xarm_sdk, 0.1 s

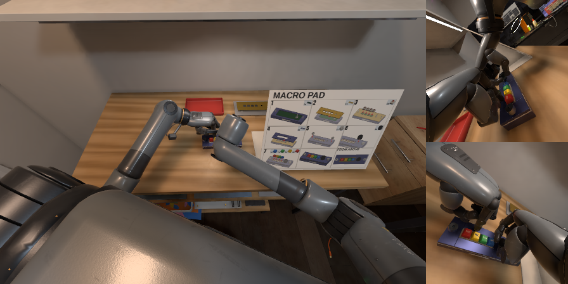R 507 119 38, 1 0 -100, 98 18 1, 0, tips 11 44 103, 24 45 104, 6 45 63, -14 43 57. L 506 181 36, 20 -37 -91, -43 80 -42, 0, tips 23 -43 81, 24 -48 124, 6 -44 75, -13 -41 67. Head 22 56. Camera 113 28 595, 52 21 -83, 37 -93 0
right.set_servo_cartesian([507.4, 119.3, 37.6, 179.6, -0.1, 100.5])
right.set_gripper_position(0)
right.move_thumb(10.8, 44.5, 102.5)
right.move_index(23.8, 44.8, 104.5)
right.move_middle(5.6, 45.0, 63.0)
right.move_ring(-13.6, 42.9, 56.7)
left.set_servo_cartesian([506.1, 181.4, 36.1, -155.3, -0.1, -151.6])
left.set_gripper_position(0)
left.move_thumb(23.0, -43.2, 80.7)
left.move_index(23.6, -48.2, 124.2)
left.move_middle(5.6, -43.7, 75.3)
left.move_ring(-13.1, -40.6, 66.9)
head.move(21.9, 56.0)

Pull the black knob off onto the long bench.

right.set_servo_cartesian([508.7, 118.9, 35.9, 179.8, -0.1, 100.4])
right.move_thumb(18.2, 47.5, 103.6)
right.move_index(23.4, 42.8, 104.0)
right.move_middle(5.6, 45.0, 64.0)
right.move_ring(-13.4, 42.5, 57.1)
left.set_servo_cartesian([507.1, 179.5, 28.5, -156.0, -0.1, -151.6])
left.move_thumb(23.4, -43.8, 80.6)
left.move_index(23.5, -47.8, 124.0)
left.move_middle(5.6, -43.6, 75.2)
left.move_ring(-13.2, -40.6, 66.8)
